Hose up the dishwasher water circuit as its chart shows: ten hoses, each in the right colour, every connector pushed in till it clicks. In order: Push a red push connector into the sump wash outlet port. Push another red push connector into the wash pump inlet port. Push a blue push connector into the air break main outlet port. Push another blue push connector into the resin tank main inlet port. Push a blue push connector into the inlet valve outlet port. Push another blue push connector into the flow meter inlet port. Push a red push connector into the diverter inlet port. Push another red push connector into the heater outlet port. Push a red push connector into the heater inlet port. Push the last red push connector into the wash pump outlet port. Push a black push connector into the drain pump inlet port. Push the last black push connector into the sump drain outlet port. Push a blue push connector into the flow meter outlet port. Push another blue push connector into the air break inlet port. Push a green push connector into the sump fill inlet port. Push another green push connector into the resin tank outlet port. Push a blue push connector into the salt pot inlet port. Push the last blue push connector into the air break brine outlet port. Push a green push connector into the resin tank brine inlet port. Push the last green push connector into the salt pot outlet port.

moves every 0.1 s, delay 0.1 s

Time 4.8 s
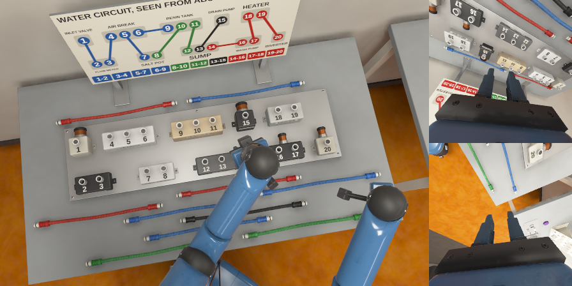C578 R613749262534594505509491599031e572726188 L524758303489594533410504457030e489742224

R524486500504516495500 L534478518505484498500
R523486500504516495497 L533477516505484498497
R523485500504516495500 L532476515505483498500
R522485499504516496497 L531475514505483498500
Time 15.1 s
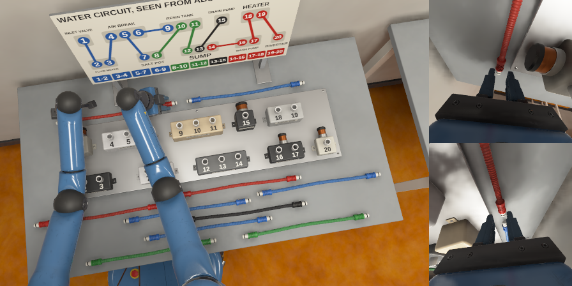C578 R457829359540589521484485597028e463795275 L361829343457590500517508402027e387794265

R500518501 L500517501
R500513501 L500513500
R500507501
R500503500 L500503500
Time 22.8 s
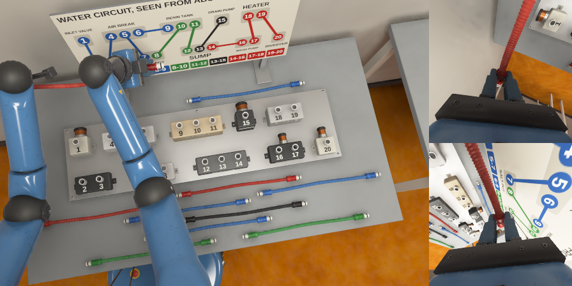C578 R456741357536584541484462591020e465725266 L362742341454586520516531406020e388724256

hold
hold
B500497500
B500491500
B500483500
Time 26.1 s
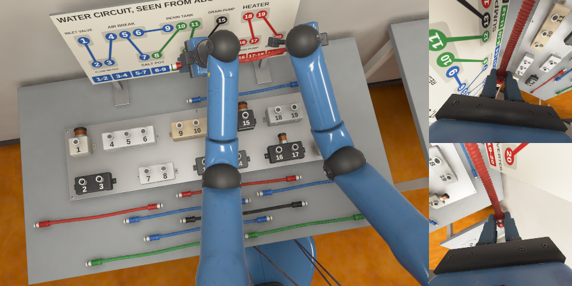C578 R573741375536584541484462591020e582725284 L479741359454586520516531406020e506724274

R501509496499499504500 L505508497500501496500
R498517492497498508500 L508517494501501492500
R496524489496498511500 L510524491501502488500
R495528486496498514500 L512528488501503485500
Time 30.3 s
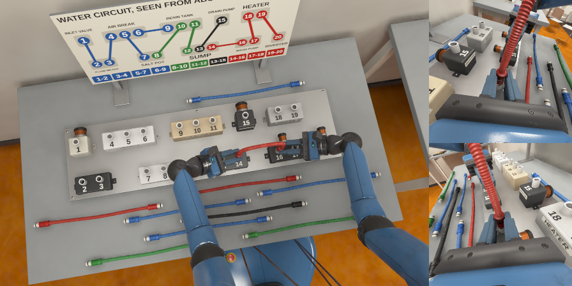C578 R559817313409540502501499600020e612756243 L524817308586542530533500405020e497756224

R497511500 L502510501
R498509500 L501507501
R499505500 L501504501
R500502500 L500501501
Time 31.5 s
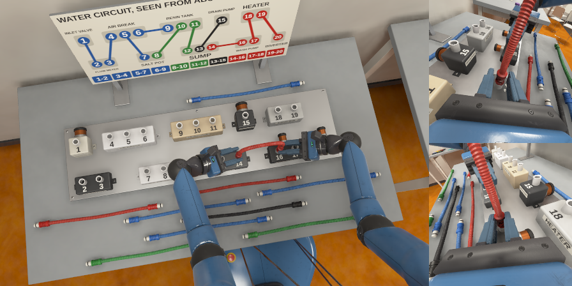C578 R559818313409542501501500600020e612756242 L523817308585543529533500405030e498756223

hold
R502501499 L499501500
R510497499 L491497497
R519492501 L482491495
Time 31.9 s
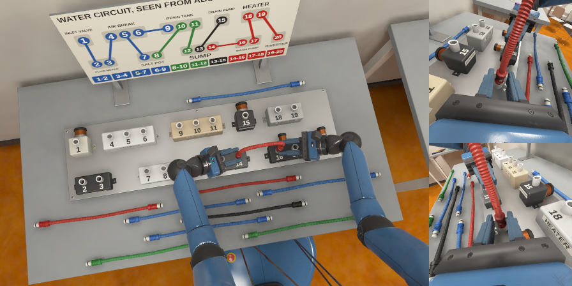C578 R559817313409542501501500600029e612756242 L523817308585543529533500405029e497756223

R522485510502499495500 L476485502501502505500
R521480520504497490500 L474480512501503510500
R517476528505497487500 L476476521500503514500
R512475533505497484500 L479475527499503517500
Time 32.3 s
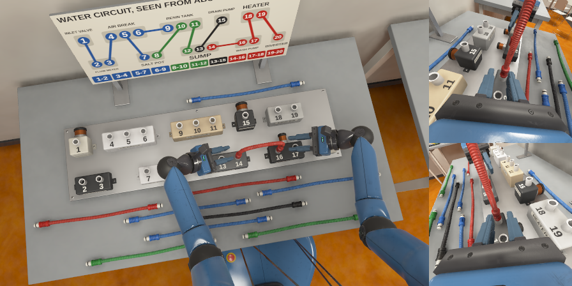C578 R568811317413549501499497600029e613756242 L514810309583549528531503405029e496756224

R509474535505498483500 L481474530500502518500
R508472534505499483500 L482473531500501518500
R508471533506499483500 L484471530500501518500
R507470532506500483500 L485469529500500518500
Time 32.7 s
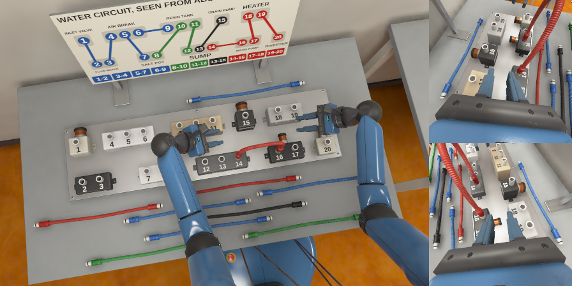C578 R573799332427569503495490599029e613753250 L505799322568569525526510404029e494753232

R506468531506501483500 L486468528500499517500
R505467531506501483500 L487467528500499517500
R505466531505502483500 L488467528500498518500
R504465530506502483500 L488466527500498518500
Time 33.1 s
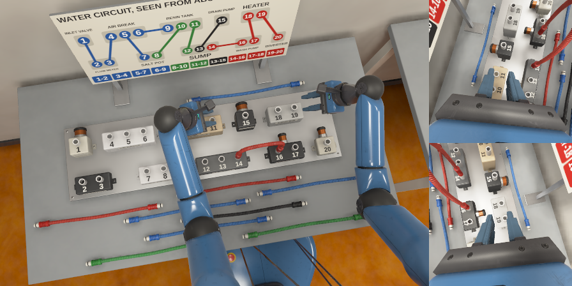C578 R576784346448584510492483598029e610749261 L499784334547585526523517404029e493748243

R504464528506502484500 L488464526500498518500
R504462527506503484500 L489462525501498518500
R504460526507503483500 L490461524501497517500
R503459525507503483500 L491460523501496517500
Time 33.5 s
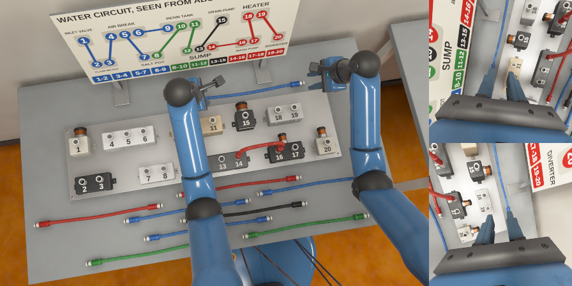C578 R578768359471594520491477597029e605741273 L493768346521594528521523405029e495741256

R503458524506504484500 L491458522501496518500
R503457522506504484500 L492457521501497518500
R503456521507504483500 L492456520501497517500
R503455519507504483500 L493455518501496517500
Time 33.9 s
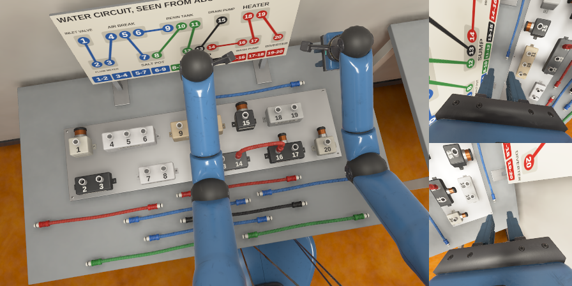C578 R579749370496595530489470595029e597731283 L490749356494595530519530407029e499731268

R503454517506504484500 L493454515501495518500
R503454515506504484500 L494455513500496517500
R503459512505504486500 L496459510500497515500
R503465509504503488500 L496464508500497513500
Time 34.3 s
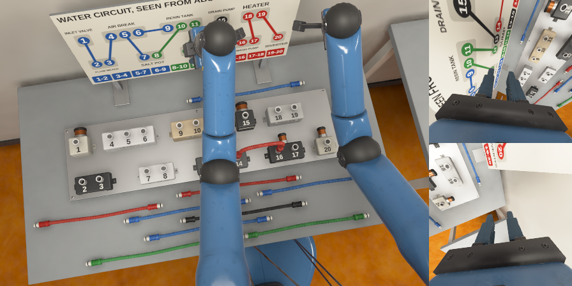C578 R581728378521590538487464592029e589719291 L487729363468590529516535408029e505719278

R502473506503503491500 L497472505500497510500
R501481504502502493500 L499481502500498507500
R501490502 L499491501
hold
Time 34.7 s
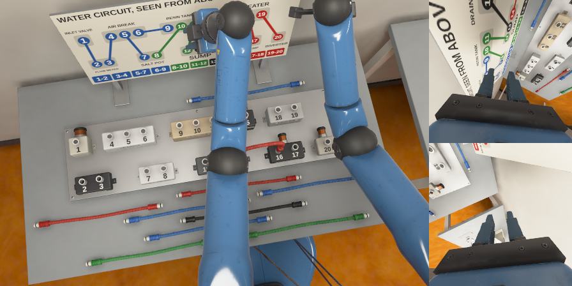C578 R582716381536584540485462591029e584711294 L485716366454584528514538408029e509711283

hold
L500501499
hold
R500503499 L500503499
R500506499e499506500 L500506500e500504501
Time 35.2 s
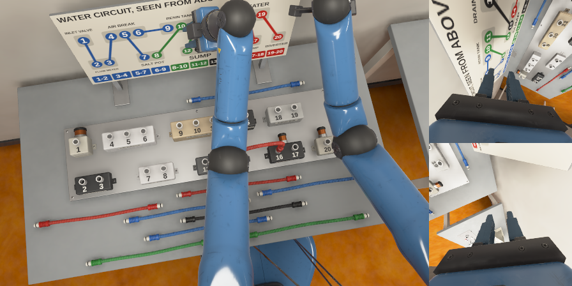C578 R582715381536584541485462591029e584711295 L485715366453584528514538408029e509711283

R500510500e499510500 L500510500e501509501
R500514500e499513500 L500514500e501513501
R500517500e499516500 L500517500e501515500
R500521500e500519500 L500521500e500518500
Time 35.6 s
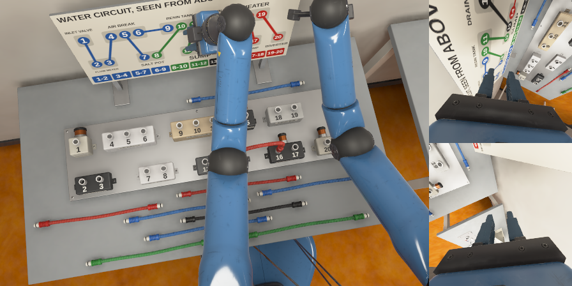C578 R582720381536584541485462591029e584715295 L485720366453584528514538408029e509714283

R500523500e500521499 L500524499e500521500
R500526499e500523498 L500527499e500523499
R500524499e500522499 L500523500e501520500
R500522500e500520500 L500521500e501519500
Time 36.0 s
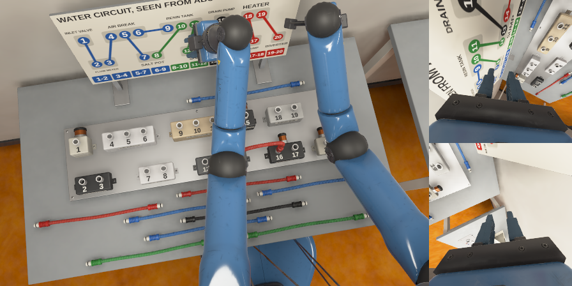C578 R582730381536584540485462591029e584724294 L485731366453584527514538408029e509724283

R500519500e499518500 L501519500e501518501
R500519500e499519500 L501519499e501518501
R500520500e499520500 L500520499e500519501
R500521499e500521500 L500522500e500520500
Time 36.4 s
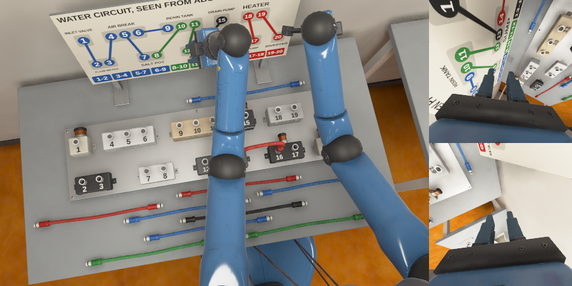C578 R582739381536584541485462591029e584733294 L485739366453584528514538408029e509733283

R500520499e499520500 L500521500e500519501
R500521500e500520500 L500521500e500519501
R500521500e500520500 L500520499e500519501
R500520500e500520500 L500520499e500519501
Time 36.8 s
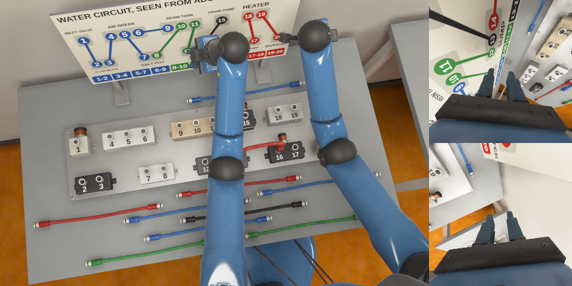C578 R582748381536584541485462591029e584742294 L485748366453584528514538408029e509742283

R500521500e500521500 L500521500e500520500
R500523499e500522499 L500523500e500521500
R500523499e500521499 L500522500e500520500
R500520500e500519500 L500520499e500519500
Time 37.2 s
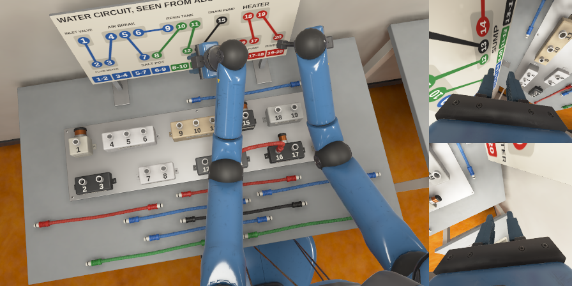C578 R582757381536584541485462591029e584751294 L485757366453584528514538408029e509751283

R500519500e500519500 L500519499e500518501
R500519500e500519500 L500520499e500519501
R500520500e500520500 L500520500e500518501
R500521500e500520500 L500521500e500519501
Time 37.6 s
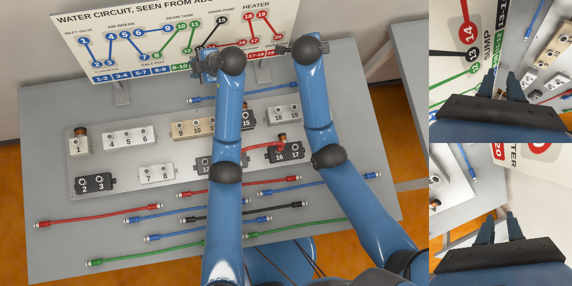C578 R582766381536584541485462591029e584760294 L485766366453584528514538408029e509760282

R500522499e500521499 L500522500e500520500
R500521499e500520500 L500521500e500519500
R500519500e499519500 L500518499e500518501
R500520500e500520500 L500520499e500519501
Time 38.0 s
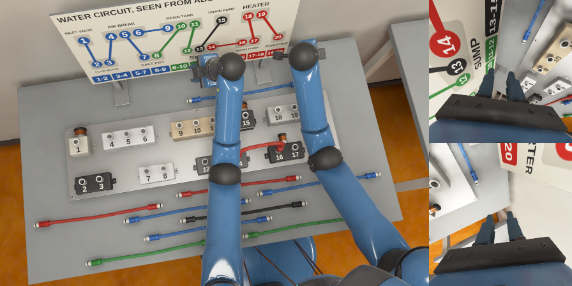C578 R582775381536584541485462591029e584769294 L485775366453584528514538408029e509768282

R500521500e500521500 L500522500e500520500
R500522500e500521500 L500522500e500520500
R500521500e500521500 L500521500e500520500
R500521499e500521500 L500521499e500520500
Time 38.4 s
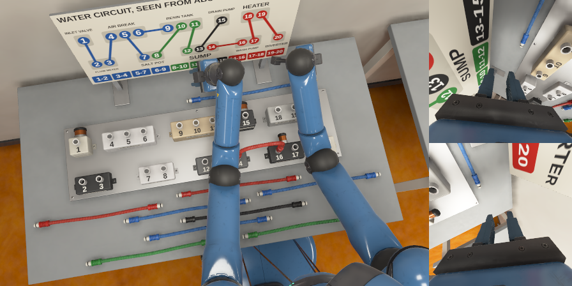C578 R582784381536584541485462591029e584777294 L485784366453584528514538408029e509777283

R500521499e500521500 L500521499e500520500
R500521500e500521500 L500521500e500520500
R500520500e500520500 L500521500e501519501
R501518500e499518501 L500518500e501517501
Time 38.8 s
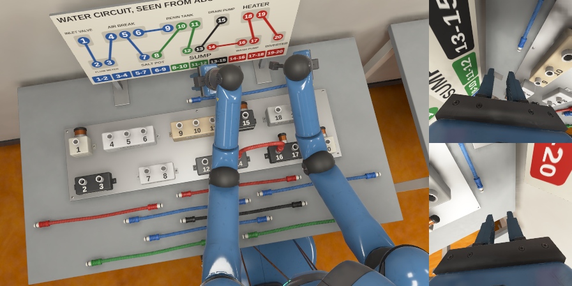C578 R582793381536584541485462591029e584787294 L485793366453584528514538408029e509787283

R501514500e499516501 L500514499e501515502
R500510499e499511501 L500510499e501510502
R500506499e499506500 L500506499e500505501
hold
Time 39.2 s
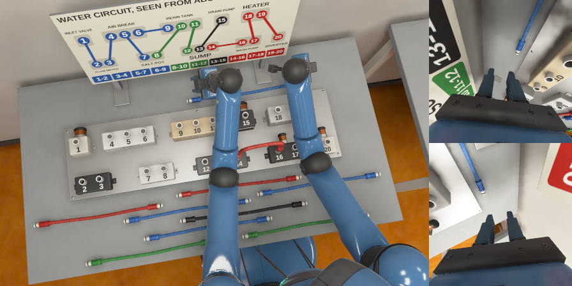C578 R582798381536584541485462591029e584793295 L485798366453584528514538408029e509793283

hold
hold
hold
R506509497500501500500 L494509494501500500500
R512518495499501500500 L488518487502501499500
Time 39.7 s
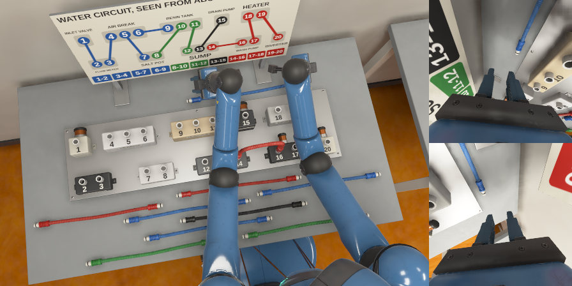C578 R582798381536584541485462591029e584794295 L485798365453584528514538409029e509794283

R514529493496500499500 L486530483499501498500
R511536492494500499500 L487540483495500498500
R506545493491500499500 L490549487490499497500
R500547495489500498500 L496552493486499497500
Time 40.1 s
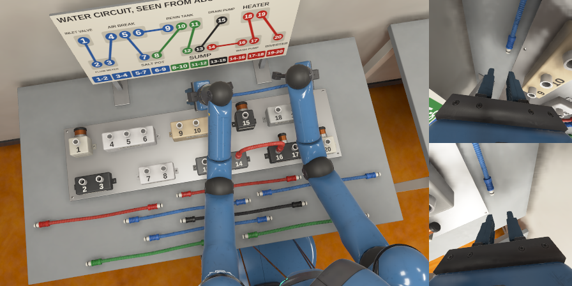C578 R587812377537586534485469594029e587800292 L479813358456586525514534407029e505804277

R492539500489500498500 L505540504486499498500
R485527504490500499500 L513522514489498499500
R485512506494500499500 L516507515493499500500
R488503505497499499500 L514499511497501502500
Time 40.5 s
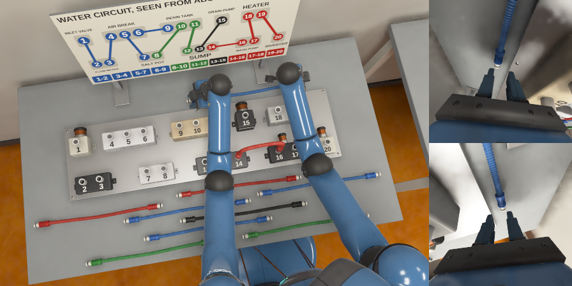C578 R583826378540589520485484598029e586798293 L482827361457590507517515403029e505799280

L508497506
R498499500
L500501500500500500500
hold
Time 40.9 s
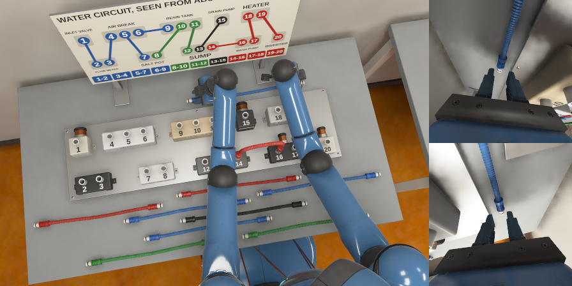C578 R581826379540589519484486598029e584794295 L485826364456590506516514402029e508794283

hold
hold
hold
R500509501 L499508501
R500516503 L498516502
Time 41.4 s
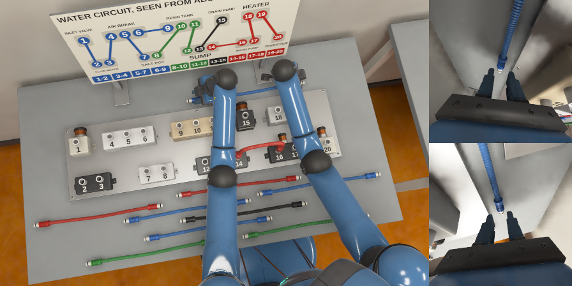C578 R581826379540590520484486598029e584794295 L485826364456590506516514402029e508794283

R500520503 L498521503
R499520503 L499521503
R499517502 L500517502
R499512501500500501500 L501511501
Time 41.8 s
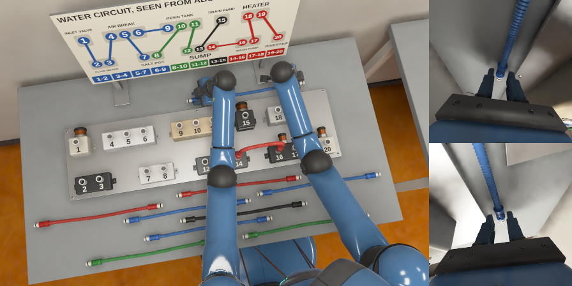C578 R581834381540589519484486598029e584794295 L484834365456590505516514402029e508794283

L501506500
R500502500
R500501500
R500501500500500500471 L500501500499500500471
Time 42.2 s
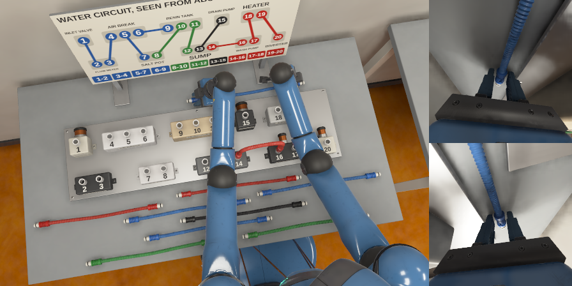C578 R581837381539590519484486598029e584794295 L484837365456590506516514402029e508795283

hold
hold
hold
hold
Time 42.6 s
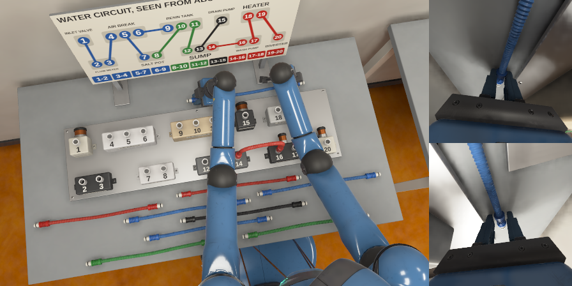C578 R581837381539590519484486598026e584794295 L484837365456590505516513402020e508794283

hold
hold
hold
R500490499 L500490499
R500479498 L500479498
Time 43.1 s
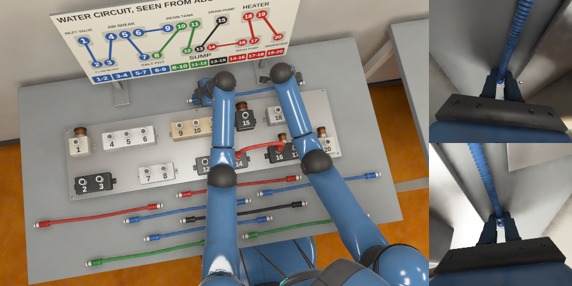C578 R581836381540590519484486598020e584794295 L484836365456590505516513402020e508794283

R501472495 L501472495
R501471491 L502471491
R501477489 L503477489500500500500
R501486489 L503486489
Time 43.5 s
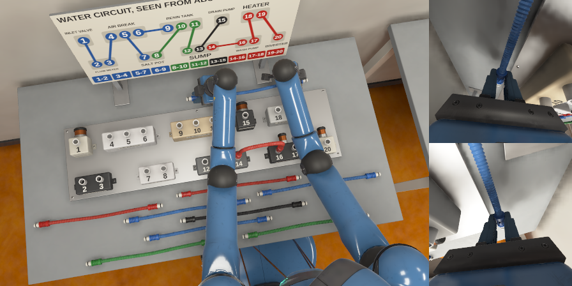C578 R581824378539590520484485598020e584794295 L485824363456590505516514402020e508794283

R501494493 L502494494
hold
L500500500
hold
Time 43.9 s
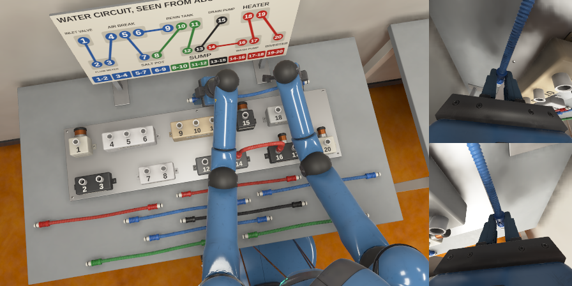C578 R581821376540590519484486598020e584795294 L486821360456590505516513402020e508796282

hold
R500498499 L500499500
R500495500e500494500 L500496500e500495500
R500492500e500489500 L500492499e500490499
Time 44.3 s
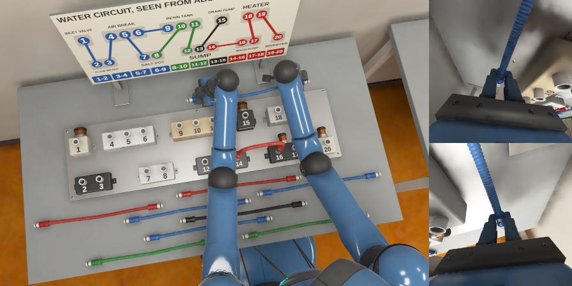C578 R581821376540590519484486598020e584795294 L486821361456590505516513402020e508795282

R500488500e500485500 L500488499e500487499
R500485499e500483500 L500484500e500484500
R500481499e500480500 L500481500e500481500
R500478499e499478501 L500478500e500478500
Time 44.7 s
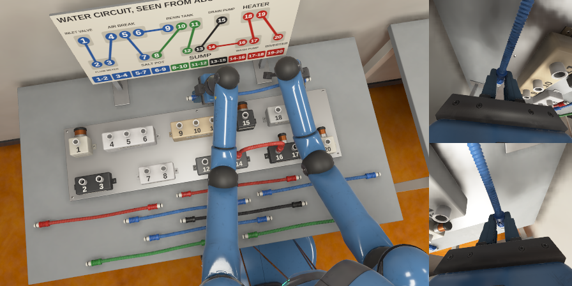C578 R581814376540590519484486598020e584789294 L486814361456590505516514402020e508790282

R500475500e499476501 L500475499e500477501
R500475500e499476502 L500475499e500477501
R500478499e500478501 L500478500e500478500
R500480499e500479500 L500479500e500479500
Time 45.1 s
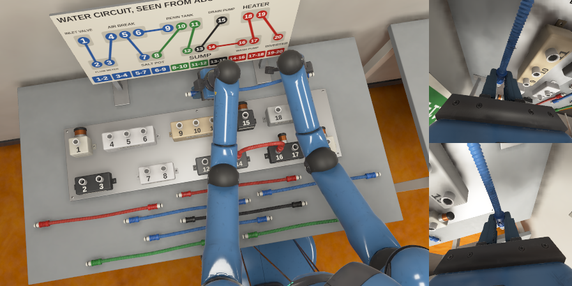C578 R581803376540590519484486598020e584779294 L485803360456590505516513402020e508780282

R500480500e500478500 L500480500e500479500
R500480500e500478501 L500480500e500479500
R500481500e500479500 L501481500e500480500
R500481499e500479500 L501480500e500480500
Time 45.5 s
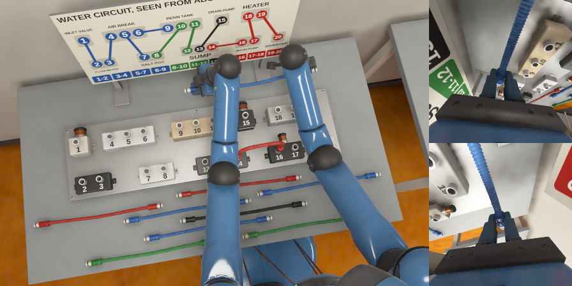C578 R581794376540590519484486598020e584770294 L485794361456590505516513402020e508771282

R500481499e500479500 L500481499e500480500
R500480500e500478500 L500480499e500480500
R500480500e500478501 L500481500e500480500
R500481500e500479500 L500481500e500480500
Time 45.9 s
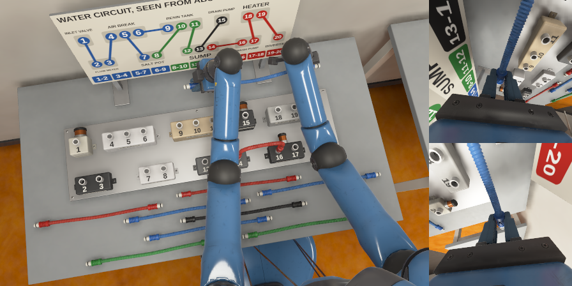C578 R581785376540590519484486598020e584761294 L486785360456590505516513402020e508762282

R500480499e500479500 L500480500e500480500
R500480499e500479500 L500480500e500480500
R500481500e500479500 L500481499e500480500
R500481500e500479500 L500480499e500480500
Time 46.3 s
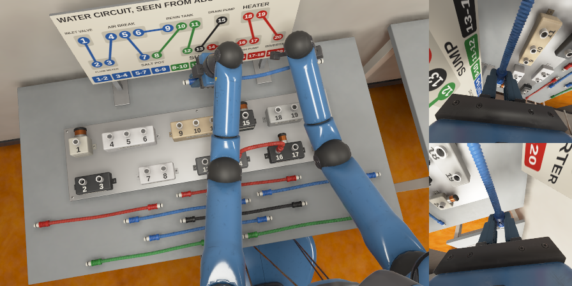C578 R581776376540590519484486598020e584752294 L486776361456590505516513402020e508752282

R500480499e500479500 L500480500e500480500
R500481499e500479500 L500481500e500480500
R500481500e500479500 L500481500e500480500
R500482500e500479500 L500482500e500480500
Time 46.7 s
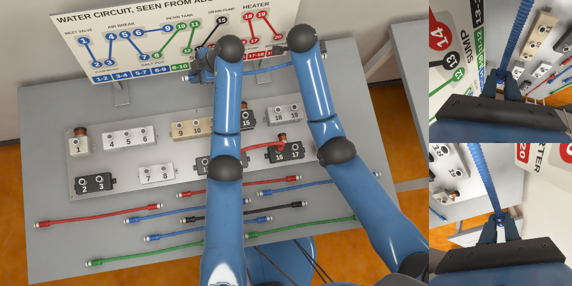C578 R581767376540590519484486598020e584743294 L485767360456590505516513402020e508744282

R500479500e500478500 L500479500e500479500
R500479499e500478500 L501479499e500479500
R500479499e500478500 L501478499e500479500
R500481499e500479500 L500481499e500480500
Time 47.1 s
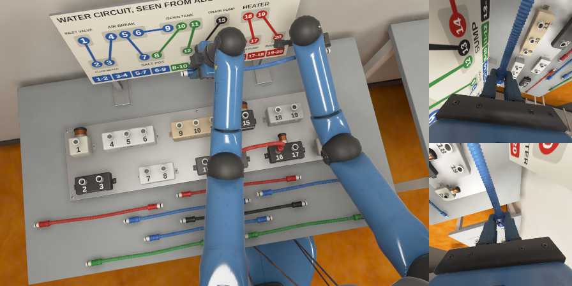C578 R581758376540590519484486598020e584734294 L486758360456590505516513402020e508734282

R500481500e500479500 L500481500e500480500
R500481500e500479500 L500481500e500480500
R500481500e500479500 L500481500e500480500
R500480499e500479500 L500481500e500480500
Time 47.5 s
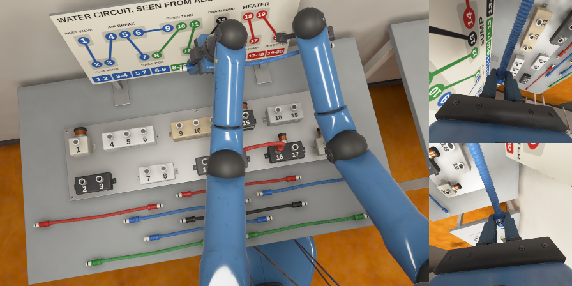C578 R581749376540590519484486598020e584725294 L486749360456590505516513402020e508725282

R500481499e500479500 L500481499e500480500
R500483499e500480500 L500482499e500480499
R500486499e500481499 L500486500e500482499
R500490500e500486500 L500490500e500486499
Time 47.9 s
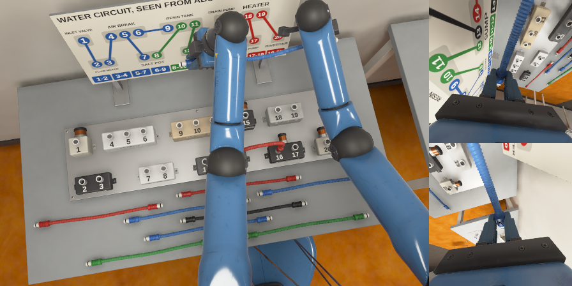C578 R581741376540590519484486598020e584716294 L485741360456590505516513402020e508717282

R500494500e500491500 L500494500e500493500
R500497500 L500497500
hold
hold
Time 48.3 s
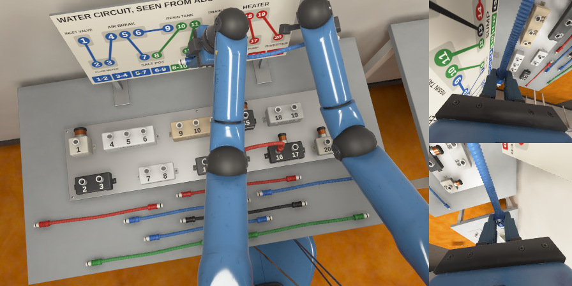C578 R581738376540590519484486598020e584712294 L485738360456590505516513402020e508712282

hold
hold
B500501500
B500507500
B500515500
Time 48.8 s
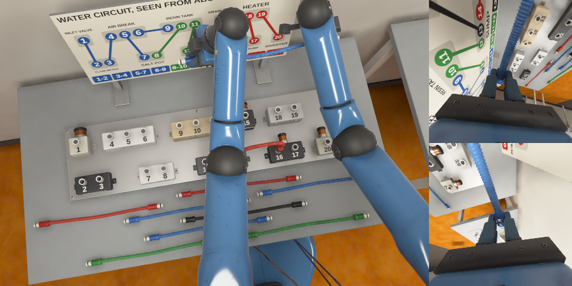C578 R581738376539590519484486598020e584712294 L485738360456590505516513402020e508712282

B500523500
B500531500
B500539501
B500546501
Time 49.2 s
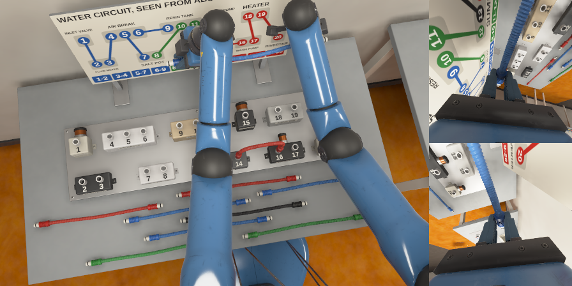C578 R570738374539590519484486598020e575712292 L475738359456589505516513402020e499712281

B500551500
B500556500
L500501499 B500559500
B500562500
